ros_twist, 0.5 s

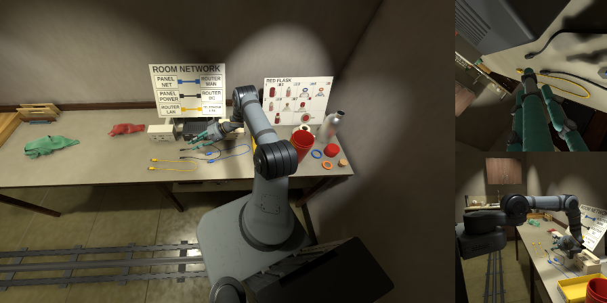R 625 100 73, 22 83 -52, -13 -50 -86, 34. Base. Camera 5 141 897, 50 -21 -84, -39 -92 0

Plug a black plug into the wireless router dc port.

twist: {linear: {x: 0.019, y: -0.018, z: -0.022}, angular: {x: 0.01, y: -0.01, z: 0.00}}
gripper: {position: 0.034}
cmd_vel: {linear: {x: 0.000, y: 0.000}, angular: {z: 0.000}}
